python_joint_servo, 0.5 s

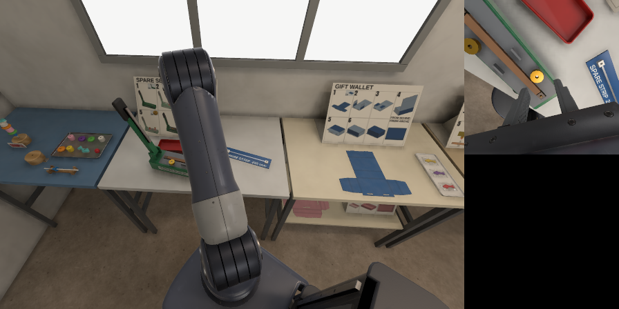R joints 35 50 82 -4 50 148, 449 -286 874, -6 -3 -100, 0 -100 3, 42. Torso joints 530. Base. Camera -13 91 1551, 39 -51 -77, -80 -60 0
arm.servo_j([0.608, 0.867, 1.433, -0.076, 0.869, 2.581])
arm.gripper.move(0.042)
torso.move(0.530)
base.move(0.000, 0.000, 0.000)

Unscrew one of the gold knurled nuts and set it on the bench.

arm.servo_j([0.604, 0.874, 1.431, -0.004, 0.839, 2.669])
